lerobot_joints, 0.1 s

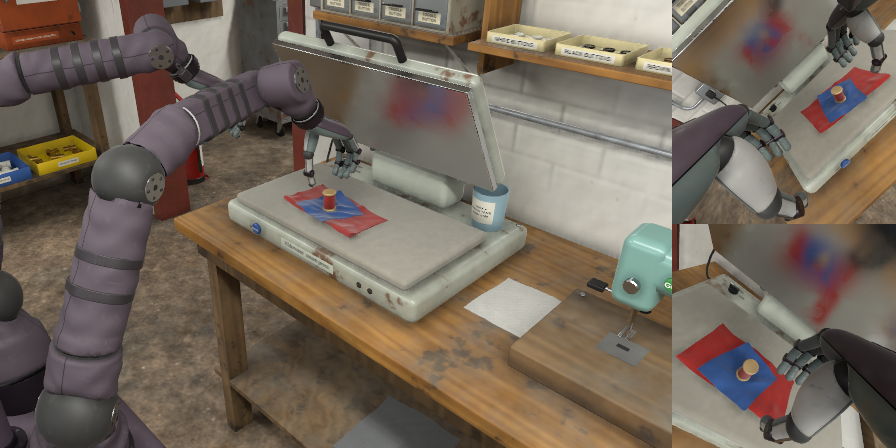R joints -46 31 -28 70 -21 56 28, 681 -78 964, 0 0 -100, 100 -1 0, 57, tips 15 6 140, 22 78 141, 4 78 141, -13 78 136, -28 80 121. L joints -35 7 -9 85 -26 60 16, 584 155 1017, 1 -1 -100, -98 20 -1, 56, tips 15 -6 139, 21 -77 140, 4 -77 140, -13 -78 136, -27 -81 121. Torso joints 244. Camera -120 -931 1498, 61 62 -49, 71 -70 0
{"right_j1.pos": -46.5, "right_j2.pos": 30.6, "right_j3.pos": -27.6, "right_j4.pos": 70.2, "right_j5.pos": -21.4, "right_j6.pos": 55.5, "right_j7.pos": 27.7, "right_grip.pos": 49, "right_thumb_x.pos": 14.9, "right_thumb_y.pos": 6.3, "right_thumb_z.pos": 139.7, "right_index_x.pos": 21.5, "right_index_y.pos": 77.9, "right_index_z.pos": 141.0, "right_middle_x.pos": 3.8, "right_middle_y.pos": 77.7, "right_middle_z.pos": 140.9, "right_ring_x.pos": -12.5, "right_ring_y.pos": 77.7, "right_ring_z.pos": 136.0, "right_little_x.pos": -27.8, "right_little_y.pos": 80.4, "right_little_z.pos": 120.9, "left_j1.pos": -35.2, "left_j2.pos": 7.5, "left_j3.pos": -9.3, "left_j4.pos": 85.2, "left_j5.pos": -26.4, "left_j6.pos": 59.8, "left_j7.pos": 16.2, "left_grip.pos": 49, "left_thumb_x.pos": 14.9, "left_thumb_y.pos": -6.3, "left_thumb_z.pos": 139.4, "left_index_x.pos": 21.1, "left_index_y.pos": -77.1, "left_index_z.pos": 140.4, "left_middle_x.pos": 4.1, "left_middle_y.pos": -77.2, "left_middle_z.pos": 140.3, "left_ring_x.pos": -12.5, "left_ring_y.pos": -78.1, "left_ring_z.pos": 136.0, "left_little_x.pos": -27.5, "left_little_y.pos": -80.8, "left_little_z.pos": 121.0, "t1.pos": 243.7}

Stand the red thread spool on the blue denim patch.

{"right_j1.pos": -53.0, "right_j2.pos": 19.0, "right_j3.pos": -31.5, "right_j4.pos": 82.4, "right_j5.pos": -25.9, "right_j6.pos": 55.7, "right_j7.pos": 29.3, "right_grip.pos": 50, "right_thumb_x.pos": 14.9, "right_thumb_y.pos": 5.7, "right_thumb_z.pos": 139.2, "right_index_x.pos": 21.2, "right_index_y.pos": 78.5, "right_index_z.pos": 140.3, "right_middle_x.pos": 3.7, "right_middle_y.pos": 77.7, "right_middle_z.pos": 140.8, "right_ring_x.pos": -12.5, "right_ring_y.pos": 77.9, "right_ring_z.pos": 136.0, "right_little_x.pos": -27.8, "right_little_y.pos": 80.6, "right_little_z.pos": 120.9, "left_j1.pos": -35.2, "left_j2.pos": 7.5, "left_j3.pos": -9.3, "left_j4.pos": 85.3, "left_j5.pos": -26.5, "left_j6.pos": 59.7, "left_j7.pos": 16.2, "left_grip.pos": 49, "left_thumb_x.pos": 14.9, "left_thumb_y.pos": -6.0, "left_thumb_z.pos": 139.3, "left_index_x.pos": 21.1, "left_index_y.pos": -77.2, "left_index_z.pos": 140.4, "left_middle_x.pos": 4.2, "left_middle_y.pos": -77.4, "left_middle_z.pos": 140.2, "left_ring_x.pos": -12.5, "left_ring_y.pos": -77.4, "left_ring_z.pos": 135.9, "left_little_x.pos": -27.5, "left_little_y.pos": -80.9, "left_little_z.pos": 121.0, "t1.pos": 243.7}
